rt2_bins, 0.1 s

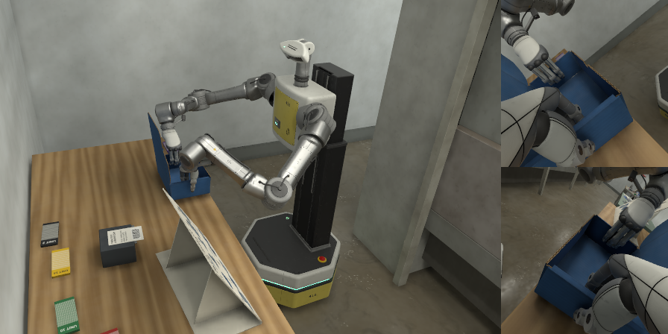R 614 -107 55, -1 -6 -100, 0 100 -6, 4, tips 17 41 133, 24 61 135, 6 62 134, -11 62 131. L 618 141 57, 0 5 -100, 8 100 5, 4, tips 18 -44 132, 25 -64 135, 6 -63 134, -11 -62 131. Base. Camera 1030 1543 1009, -38 -78 -50, -91 41 5

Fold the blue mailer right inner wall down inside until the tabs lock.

0 128 129 128 128 128 128 254 128 128 128 128 128 128 128 128 128 128 128 128 128 129 128 128 128 128 255 128 128 128 128 128 128 128 128 128 128 128 128 129 126 128
